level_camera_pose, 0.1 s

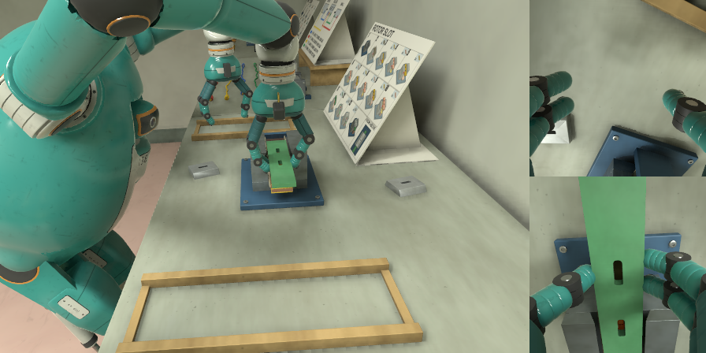R 13 305 706, 0 100 1, -100 0 -4, 34, tips 0 -26 145, 12 26 147, -12 26 146. L -110 308 1020, 0 100 0, 93 0 38, 72, tips 0 46 145, 12 -44 147, -12 -44 147. Base. Camera 401, -2 43 90, 100 5 0
R503576426500600501400500496034t500500500i500500500m500500500 L473577505500600500593500538072t500500500i500500500m500500500 B500500500

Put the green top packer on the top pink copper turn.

R503578426500600501400500496020t500519494i500484496m500485496 L473577505500600500593500538073
